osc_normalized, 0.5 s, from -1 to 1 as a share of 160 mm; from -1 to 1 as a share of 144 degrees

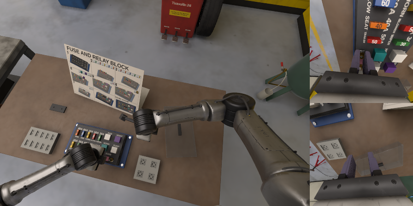R 338 0 1004, 0 0 -100, 91 -41 0, 35. L 277 240 922, 0 0 -100, 87 -49 0, 12. Base. Head -11 69. Camera 215 -11 1660, 36 -7 -93, -20 -98 0

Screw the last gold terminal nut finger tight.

[0.000, 0.000, 0.000, 0.000, 0.000, 0.000, 0.26, 0.003, 0.018, -0.008, 0.002, 0.002, 0.000, 0.42, 0.000, 0.000, 0.000, 0.000, 0.000]
